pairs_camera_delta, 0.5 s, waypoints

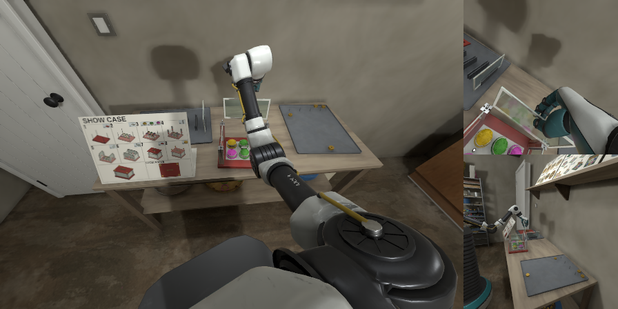R 67 -245 698, -2 65 76, 0 -76 65, 0, tips 16 39 124, 24 54 126, 6 53 125, -10 42 58, -22 41 52. Base. Camera 637, 1 -65 -76

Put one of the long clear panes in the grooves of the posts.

position x=+2 y=+15 z=+19 rotation rx=+2.0 ry=-4.2 rz=-1.0 thumb thumb_x=+0 thumb_y=+9 thumb_z=-3 index index_x=-1 index_y=-3 index_z=-1 middle middle_x=+0 middle_y=-5 middle_z=-3 ring ring_x=+0 ring_y=-1 ring_z=+1 little little_x=+0 little_y=+0 little_z=+0 | base forward=+0 left=+0 turn_left=+0.0
